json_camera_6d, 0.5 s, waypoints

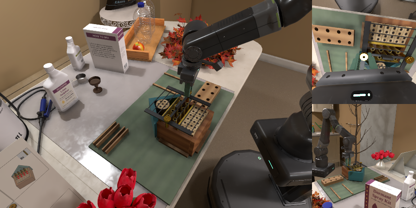R 125 -51 737, 3 69 73, -39 68 -62, 24. Camera 671, -2 -69 -73
{"arm": {"position": [0.125, -0.051, 0.737], "rotation": [0.921, 0.266, -0.283, -0.388, 0.678, -0.625], "gripper": 0.024}}

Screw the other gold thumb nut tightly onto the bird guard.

{"arm": {"position": [0.126, -0.046, 0.742], "rotation": [0.613, 0.564, -0.553, -0.789, 0.458, -0.408], "gripper": 0.000}}
